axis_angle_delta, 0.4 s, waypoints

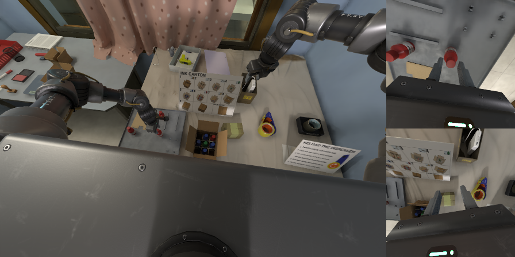R 645 -220 390, 26 0 -97, 31 -95 8, 46. L 417 287 107, 0 0 -100, -100 0 0, 36. Base. Camera 110 8 874, 41 6 -91, 14 -99 0

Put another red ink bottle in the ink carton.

right position: 0.0 0.0 0.0
left position: 0.1 0.0 -0.8; rotation: -0.16 -0.96 -0.22 0.2
base: 0.0 0.0 0.0
